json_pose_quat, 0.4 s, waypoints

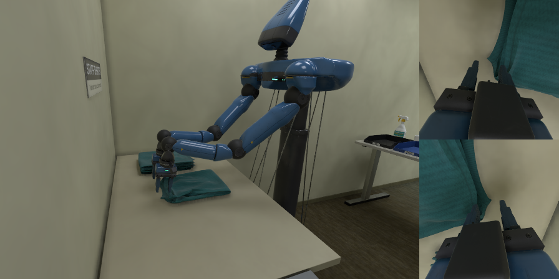R 687 -68 54, 15 0 -99, 99 1 15, 47. L 685 84 55, 15 0 -99, -99 -1 -15, 47. Base. Camera 796 1038 571, -32 -91 -27, -94 33 3
{"right": {"position": [0.687, -0.068, 0.054], "rotation": [0.054, 0.701, 0.709, 0.054], "gripper": 0.047}, "left": {"position": [0.685, 0.084, 0.055], "rotation": [0.053, -0.708, 0.702, -0.052], "gripper": 0.047}, "base": [0.000, 0.000, 0.000]}

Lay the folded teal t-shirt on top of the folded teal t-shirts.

{"right": {"position": [0.687, -0.068, 0.062], "rotation": [0.059, 0.701, 0.708, 0.060], "gripper": 0.044}, "left": {"position": [0.685, 0.084, 0.062], "rotation": [0.063, -0.707, 0.701, -0.061], "gripper": 0.044}}
